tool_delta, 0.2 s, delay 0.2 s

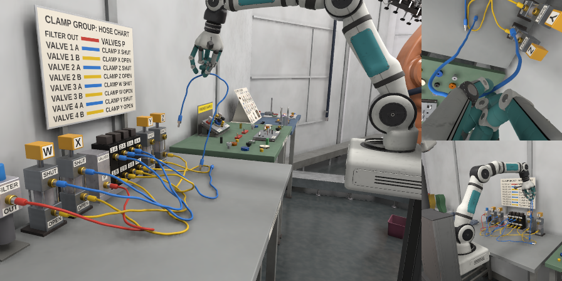R -26 7 1233, -20 95 23, -58 -30 76, 16, tips 0 -10 149, -20 6 93, 17 23 147, -6 8 148, 12 4 124. Base. Camera 393, 0 22 98, 100 -1 0

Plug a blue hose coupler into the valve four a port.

R510503486500499512485t500505497i500500500m500500500r503496498l501501498
